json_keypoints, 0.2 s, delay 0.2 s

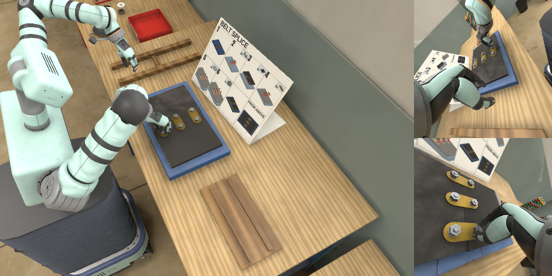R 443 -33 908, 0 0 -100, 75 -67 0, 5, tips 14 27 104, 13 52 105, 6 38 52. L 426 247 1000, 0 -1 -100, -43 90 -1, 17, tips 13 -19 104, 13 -60 105, 5 -37 62. Base. Camera 287 -716 1887, 25 50 -83, 90 -44 0
{"right": {"points": [443.4, -32.6, 1028.1, 433.5, -24.6, 908.1, 452.2, -41.3, 908.0], "thumb": [14.0, 27.1, 104.2], "index": [12.9, 52.1, 104.8], "middle": [6.0, 37.5, 52.0]}, "left": {"points": [426.2, 248.0, 1120.0, 418.5, 264.1, 999.9, 434.5, 230.4, 1000.1], "thumb": [13.0, -18.6, 104.2], "index": [12.8, -60.5, 105.2], "middle": [5.4, -36.5, 62.1]}, "base": [0.0, 0.0, 0.000]}

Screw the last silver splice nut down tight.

{"right": {"points": [443.8, -33.3, 1028.7, 436.5, -25.7, 908.7, 450.6, -40.0, 908.6], "thumb": [20.6, 43.9, 98.3], "index": [15.2, 39.2, 100.8], "middle": [5.8, 37.7, 52.2]}, "left": {"points": [426.2, 247.9, 1120.0, 418.6, 264.1, 999.9, 434.6, 230.5, 1000.1], "thumb": [13.3, -18.1, 104.1], "index": [12.5, -60.3, 105.2], "middle": [5.4, -36.5, 61.6]}}
